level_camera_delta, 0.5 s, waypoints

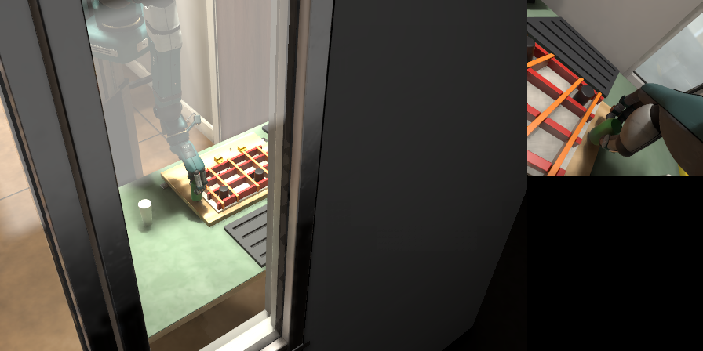R -183 1193 1318, 0 100 -3, 53 -2 -85, 24, tips 15 27 124, 24 66 126, 6 66 125. Base. Camera 1257, 1 66 75, 100 -1 0

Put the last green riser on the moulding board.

R500510499500500500485t502521494i498488496m501491497 B500500500
